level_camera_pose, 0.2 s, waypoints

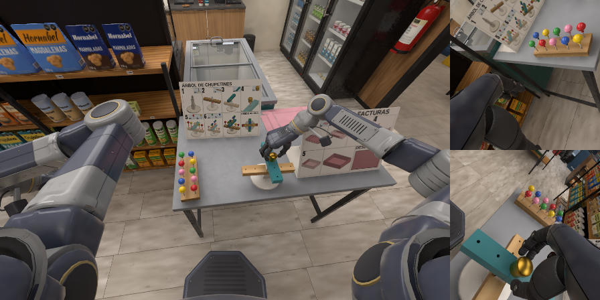R 191 526 378, 0 100 0, -99 0 -17, 38, tips 15 20 124, 23 73 125, 6 73 125, -10 40 66, -21 39 60. L -438 498 226, 0 100 -1, -55 -1 -83, 96, tips 15 12 123, 21 -106 124, 4 -106 125, -13 -107 122, -28 -104 102. Base. Head 0 52. Camera 1521, 0 79 61, 100 0 0
R548632345500600500401500483038t500500500i500500500m500500500r500500500l500500500 L391624307500600499445499417096t500500500i500500500m500500500r500500500l500500500 B500500500 E500500

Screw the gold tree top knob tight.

R548632345500600500419500441038m500501501r500500499 L391624307500600499445500417096
